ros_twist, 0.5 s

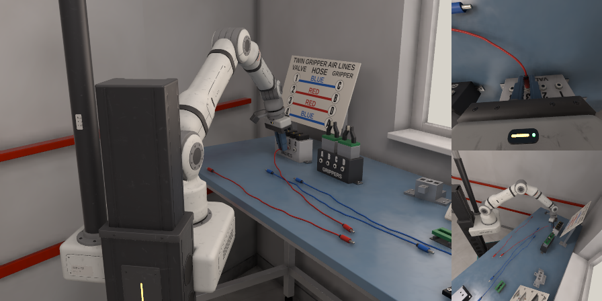R 730 -204 53, 15 -19 -97, 77 63 0, 11. Base. Camera -984 -329 539, 94 19 -28, 19 -98 -2

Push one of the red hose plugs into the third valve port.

twist: {linear: {x: 0.003, y: -0.002, z: 0.000}, angular: {x: 0.00, y: 0.00, z: 0.00}}
gripper: {position: 0.000}
cmd_vel: {linear: {x: 0.000, y: 0.000}, angular: {z: 0.000}}
